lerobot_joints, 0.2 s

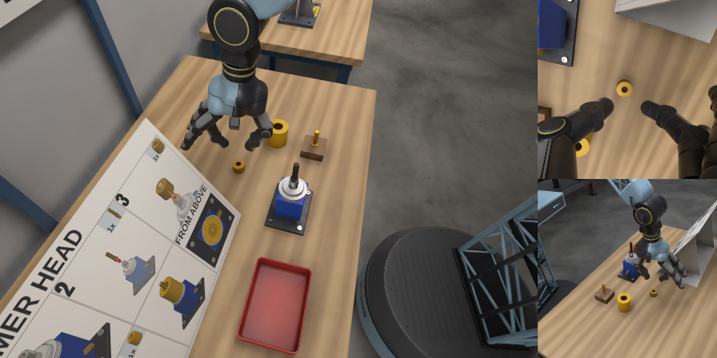R joints 14 43 3 94 2 38 -12, 784 -133 106, 8 4 -100, 100 -1 8, 35, tips 0 -30 175, 30 109 169, 0 28 177, -30 108 169. Torso joints 516. Camera 696 323 618, 2 -57 -82, -100 -6 2
{"j1.pos": 14.1, "j2.pos": 43.1, "j3.pos": 3.4, "j4.pos": 94.4, "j5.pos": 1.9, "j6.pos": 38.4, "j7.pos": -12.5, "grip.pos": 23, "thumb_x.pos": 0.0, "thumb_y.pos": -30.4, "thumb_z.pos": 175.3, "index_x.pos": 30.3, "index_y.pos": 108.5, "index_z.pos": 168.9, "middle_x.pos": 0.0, "middle_y.pos": 28.1, "middle_z.pos": 177.4, "ring_x.pos": -30.3, "ring_y.pos": 107.9, "ring_z.pos": 169.3, "t1.pos": 516.5}

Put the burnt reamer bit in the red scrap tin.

{"j1.pos": 14.4, "j2.pos": 36.7, "j3.pos": 2.6, "j4.pos": 100.2, "j5.pos": 9.1, "j6.pos": 34.8, "j7.pos": -2.6, "grip.pos": 24, "thumb_x.pos": 0.0, "thumb_y.pos": -30.3, "thumb_z.pos": 175.2, "index_x.pos": 30.3, "index_y.pos": 120.9, "index_z.pos": 159.6, "middle_x.pos": 0.0, "middle_y.pos": 29.0, "middle_z.pos": 178.4, "ring_x.pos": -30.3, "ring_y.pos": 121.9, "ring_z.pos": 159.3, "t1.pos": 516.4}
